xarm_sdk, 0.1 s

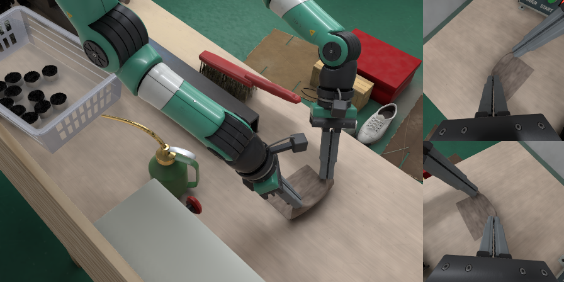R 476 -18 58, 35 41 -84, 76 -65 -1, 2. L 478 76 58, 37 -40 -84, -73 -69 0, 2. Base. Camera 717 -462 852, -45 42 -79, 69 72 -1
right.set_servo_cartesian([476.2, -17.7, 58.0, -179.6, -32.9, 49.1])
right.set_gripper_position(26)
left.set_servo_cartesian([478.2, 76.4, 57.6, 179.9, -33.0, -46.6])
left.set_gripper_position(23)
base.move(0.0, 0.0, 0.0)

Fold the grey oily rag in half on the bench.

right.set_servo_cartesian([476.9, -18.6, 56.1, -179.8, -32.7, 49.1])
right.set_gripper_position(48)
left.set_servo_cartesian([479.2, 77.2, 56.0, 180.1, -32.9, -46.6])
left.set_gripper_position(38)
base.move(0.0, -0.2, 0.0)
